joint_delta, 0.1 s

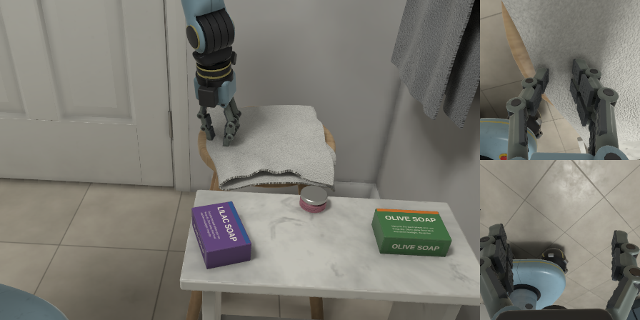R joints 51 0 49 0 -92 0, 628 -242 588, -1 0 -100, 0 -100 0, 104. L joints -59 66 86 55 -23 -53, 32 634 467, -4 14 -99, 88 47 3, 28. Torso joints 271. Camera 645 97 955, -60 58 -56, 68 73 4

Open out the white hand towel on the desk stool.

R500499502499499500500 L506488501503488486499
